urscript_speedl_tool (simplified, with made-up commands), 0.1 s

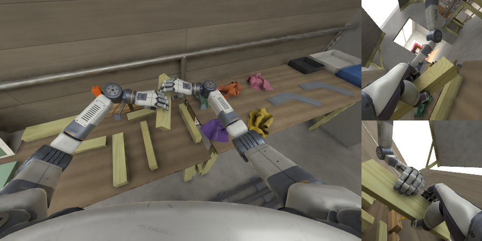R -78 417 497, -83 53 18, -56 -78 -28, 64, tips 16 5 125, 21 84 126, 4 84 126, -12 84 121, -27 84 110. L -89 443 420, 57 78 26, -82 51 25, 32, tips 18 -23 124, 20 -70 126, 4 -69 125, -12 -69 121, -27 -68 109. Base. Head 0 52. Camera 684, 0 79 62, 100 0 0

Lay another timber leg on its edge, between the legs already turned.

right: speedl(in_tool([0.002, -0.002, 0.002, 0.00, 0.00, 0.00]), a=5)
right: rq_move(16)
right: set_thumb([-0.005, -0.057, -0.002])
right: set_index([0.000, 0.048, 0.003])
right: set_middle([0.000, 0.049, 0.003])
right: set_ring([0.000, 0.045, 0.000])
right: set_little([0.000, 0.048, -0.020])
left: speedl(in_tool([0.000, 0.000, 0.000, 0.00, 0.00, 0.00]), a=5)
left: rq_move(212)
left: set_thumb([0.000, 0.000, 0.000])
left: set_index([0.000, 0.000, 0.000])
left: set_middle([0.005, -0.011, 0.005])
left: set_ring([0.000, 0.000, 0.000])
left: set_little([0.000, 0.000, 0.000])
set_base([0.000, 0.000, 0.00])
set_head([0.00, 0.00])
